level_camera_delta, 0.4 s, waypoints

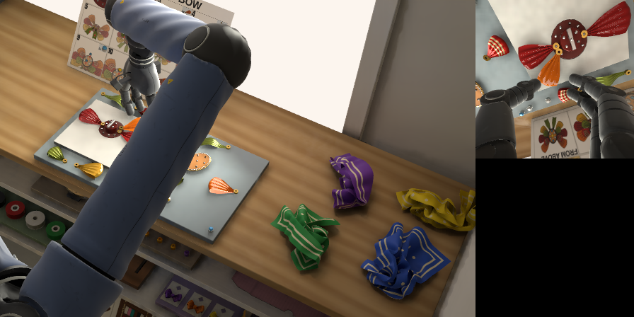R -129 1363 1404, 0 100 0, -60 0 80, 50, tips 0 -37 176, 15 35 178, -15 35 178. Camera 1416, 6 73 68, 100 -8 0

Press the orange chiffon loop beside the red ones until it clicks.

R491501496500496500500i500500500m500500499
